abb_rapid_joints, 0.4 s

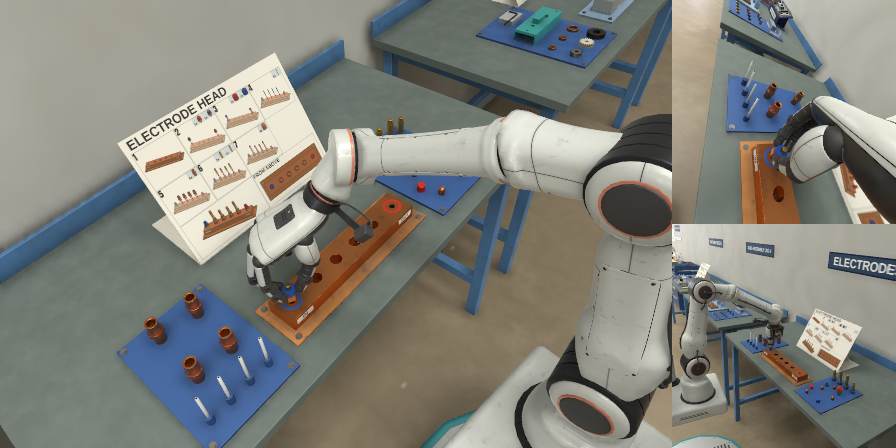R joints -8 4 114 30 56 -97, 541 198 76, 0 3 -100, 45 89 3, 15, tips 21 48 176, 34 83 178, 9 84 177, -15 61 79, -31 59 72. Torso joints 408. Base. Camera 46 449 826, 54 -41 -73, -66 -75 -7
MoveAbsJ [-7.8,3.8,114.1,29.7,56.0,-96.6], vmax, fine, tool0;
g_MoveTo 14.6;
Set_thumb [21.4,48.0,175.8];
Set_index [34.2,83.4,178.3];
Set_middle [8.9,84.3,177.3];
Set_ring [-14.6,61.2,79.3];
Set_little [-31.3,59.3,72.4];
Set_torso [407.7];
Set_base [0.0,0.0,0.0];

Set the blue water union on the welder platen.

MoveAbsJ [-7.9,4.2,114.6,30.5,55.2,-97.2], vmax, fine, tool0;
g_MoveTo 0.0;
Set_thumb [25.4,79.6,163.7];
Set_index [30.3,65.9,171.7];
Set_middle [8.2,70.7,171.1];
Set_ring [-15.0,61.7,78.8];
Set_little [-30.3,58.7,72.8];
Set_base [-0.2,0.0,0.0];
